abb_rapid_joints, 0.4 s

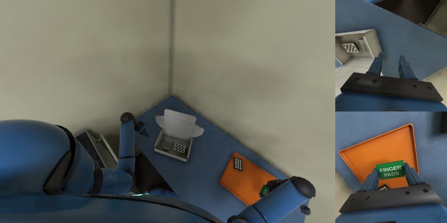R joints 46 3 102 0 -105 -105, 337 -485 98, 0 -1 -100, -86 52 0, 69. L joints 24 4 105 19 -105 -39, 458 312 131, 17 -26 -95, 36 91 -19, 44. Torso joints 771. Base. Camera 103 23 893, 61 19 -77, 30 -95 0
T_ROB_R: MoveAbsJ [46.2,2.8,102.1,-0.2,-104.6,-105.1], vmax, fine, tool0;
T_ROB_R: g_MoveTo 69.0;
T_ROB_L: MoveAbsJ [24.4,3.8,104.9,18.6,-105.3,-39.0], vmax, fine, tool0;
T_ROB_L: g_MoveTo 43.7;
Set_torso [771.2];
Set_base [0.0,0.0,0.0];

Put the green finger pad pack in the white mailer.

T_ROB_R: MoveAbsJ [32.2,-3.0,111.1,-0.2,-108.0,-96.7], vmax, fine, tool0;
T_ROB_R: g_MoveTo 59.0;
Set_base [-0.1,-0.1,0.0];
